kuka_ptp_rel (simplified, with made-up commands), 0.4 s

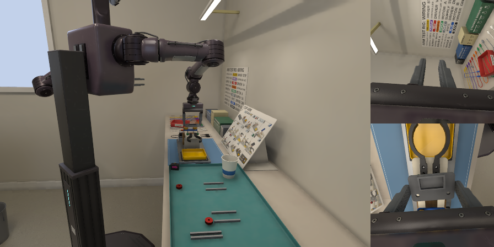R joints 91 41 -108 100 -73 -2 98, 464 -179 1043, -1 0 -100, -78 62 0, 83. L joints -50 34 28 141 -11 2 133, 446 263 1258, 94 -35 1, 1 0 -100, 24. Torso joints 916. Base. Camera -413 -919 1349, 72 65 -26, 67 -74 2

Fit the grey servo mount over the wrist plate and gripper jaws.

R: PTP_REL {A1 -1.78, A2 -5.30, A3 -0.51, A4 -6.59, A5 1.72, A6 0.18, A7 2.63}
R: GRIP(76.7)
L: PTP_REL {A1 -0.22, A2 -0.11, A3 0.20, A4 0.20, A5 -0.02, A6 0.05, A7 0.03}
